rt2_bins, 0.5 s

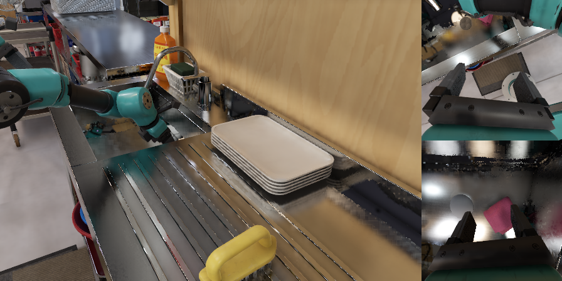R 843 175 795, 45 16 -88, 29 -96 -2, 68. L 469 198 1061, 53 -11 -84, -48 -86 -18, 94. Camera 549 -742 1337, 40 77 -49, 89 -45 1

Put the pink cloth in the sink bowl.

0 116 113 214 131 102 118 34 128 128 128 128 128 128 0
